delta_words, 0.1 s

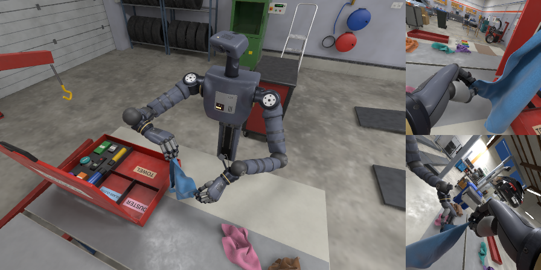R -118 580 518, 33 88 -35, 83 -45 -33, 0, tips 14 45 122, 21 57 126, 4 54 124, -13 50 122, -28 53 109. L -21 781 465, -79 60 14, 25 10 96, 0, tips 15 -44 122, 21 -55 125, 4 -55 124, -13 -52 122, -28 -53 109. Base. Camera 982, 1 67 74, 100 -1 0

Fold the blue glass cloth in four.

R left 3 down 4 tipnear 1 tipleft 1t502513494i499489496m500498499r500500500l500500500 L right 13 up 10 near 5 tipnear 4 tipright 5t502488495i499508496m500501500r500499500l500500500 B500500500
